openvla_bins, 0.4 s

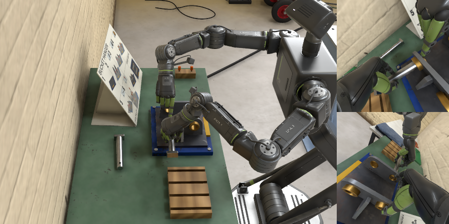R 4 -18 1836, -2 80 61, 5 61 -79, 69, tips 15 -9 123, 15 106 124, 6 43 74, -10 40 66, -21 40 59. L 13 107 1721, 1 77 64, 100 -4 3, 9, tips 15 -31 124, 15 -65 125, 7 -45 62, -10 -43 56, -22 -42 51. Base. Camera 2072, 3 -79 -61

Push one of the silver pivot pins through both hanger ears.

128 128 128 128 128 128 178 128 128 128 128 128 128 128 128 128 128 128 128 128 128 128 128 122 134 128 128 128 0 128 128 128 128 128 128 128 128 128 128 128 128 128 128 128 128 128 128
